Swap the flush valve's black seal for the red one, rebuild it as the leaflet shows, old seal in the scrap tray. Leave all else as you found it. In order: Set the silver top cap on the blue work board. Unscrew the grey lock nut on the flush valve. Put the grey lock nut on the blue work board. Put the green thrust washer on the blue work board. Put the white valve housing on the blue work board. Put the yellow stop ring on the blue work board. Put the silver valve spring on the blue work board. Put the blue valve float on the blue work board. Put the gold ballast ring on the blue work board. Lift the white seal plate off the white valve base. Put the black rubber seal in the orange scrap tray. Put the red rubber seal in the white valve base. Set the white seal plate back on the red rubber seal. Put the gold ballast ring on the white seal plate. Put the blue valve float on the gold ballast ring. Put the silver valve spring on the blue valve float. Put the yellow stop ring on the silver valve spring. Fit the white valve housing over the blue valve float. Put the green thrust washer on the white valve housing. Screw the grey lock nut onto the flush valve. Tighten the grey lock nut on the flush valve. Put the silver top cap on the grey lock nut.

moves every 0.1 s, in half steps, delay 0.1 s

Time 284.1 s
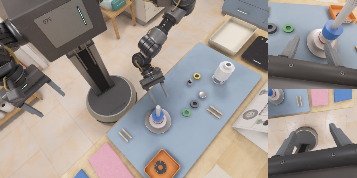C562 R420613298520596483435500424080e344542309 L516683329538555426411500454058e544613415

L581510563500492500500
L579512559500494500496
L581512559500494500500e519520608
L583512561500492500496
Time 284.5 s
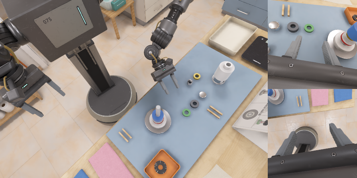C562 R420613298520596483435500424080e344542309 L532685341542555428413500450051e549615436

L581512563498492500500
L577510561498492500497
L567516553500494500500
L556520539500494500500
